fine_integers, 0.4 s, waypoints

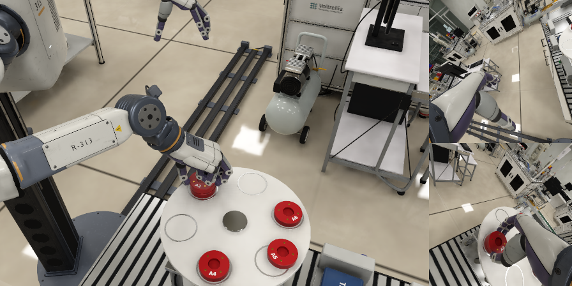R 474 -381 1132, 0 0 -100, 100 0 0, 49, tips 15 13 124, 24 78 125, 6 77 125, -10 42 56, -22 42 51. L 449 -52 1289, 0 0 -100, -100 0 0, 96, tips 15 12 123, 21 -106 124, 4 -106 125, -13 -107 122, -28 -104 102. Base. Camera 451 -916 1746, 6 72 -69, 100 -9 0
47355,-38067,113199,22206,22217,-4,4908,1508,1348,12407,2374,7765,12519,582,7747,12502,-1014,4245,5583,-2214,4216,5092,44863,-5167,128851,22226,-22188,7,9600,1501,1197,12309,2112,-10564,12424,397,-10617,12530,-1257,-10691,12154,-2817,-10436,10223,0,0,0

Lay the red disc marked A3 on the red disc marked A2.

47265,-38033,113002,22207,22212,-1,3423,1558,1749,12406,2374,7514,12518,582,7497,12502,-1064,4197,5641,-2177,4217,5079,44850,-5166,128855,22226,-22186,7,9600,1501,1197,12309,2112,-10564,12424,397,-10617,12530,-1257,-10691,12154,-2817,-10436,10223,7,14,-3
